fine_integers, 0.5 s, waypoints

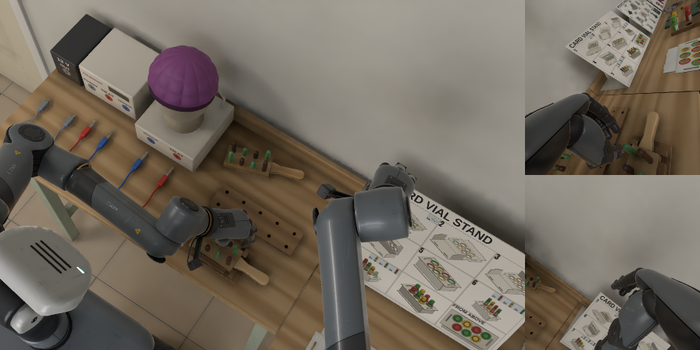R 520 -312 467, 0 0 -100, 100 0 0, 96, tips 17 -13 122, 29 106 123, 6 107 125, -18 107 121. L 433 -106 110, 4 -6 -100, -74 66 -7, 15, tips 16 -31 124, 25 -63 125, 6 -63 125, -13 -41 66. Camera 34 -280 1439, 39 14 -91, 53 -85 9
52008,-31195,46683,-22212,-22211,2,9600,1684,-1261,12197,2906,10597,12349,560,10689,12459,-1797,10680,12108,43276,-10602,10956,-12751,28521,-1176,1526,1647,-3120,12358,2497,-6318,12477,560,-6275,12454,-1315,-4057,6591

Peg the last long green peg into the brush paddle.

52004,-31179,46684,-22214,-22213,2,9600,1683,-1259,12197,2905,10593,12350,560,10686,12460,-1797,10676,12109,44158,-5868,13373,-12754,28554,-760,7172,1648,-49,12372,2814,-9263,12489,560,-9319,12462,-1318,-3977,6632
